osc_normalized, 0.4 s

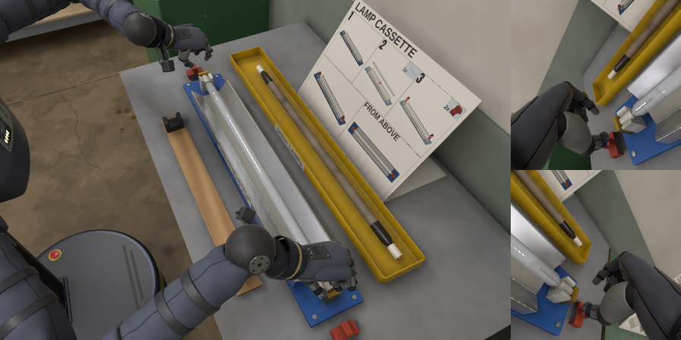R 612 -512 99, 19 -33 -93, 98 4 19, 19, tips 15 23 124, 15 71 126, 6 44 74, -10 41 65, -21 39 59. L 583 199 100, 17 34 -92, -98 -4 -19, 19, tips 15 -23 124, 15 -71 126, 6 -43 74, -10 -40 64, -22 -39 59. Base. Camera 386 -701 779, 23 56 -79, 92 -38 -1

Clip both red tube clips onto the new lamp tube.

[0.012, -0.316, -0.072, -0.084, 0.109, -0.015, 0.84, 0.001, 0.061, -0.011, 0.007, -0.060, -0.013, 0.001, -0.001, -0.007, -0.003, -0.002, -0.009, -0.001, 0.000, -0.007, -0.014, 0.317, -0.074, 0.078, 0.120, 0.018, 0.77, 0.000, -0.012, 0.000, 0.000, 0.018, -0.003, 0.000, 0.000, 0.000, 0.000, 0.000, 0.000, 0.000, 0.000, 0.000, 0.000, 0.000, 0.000]
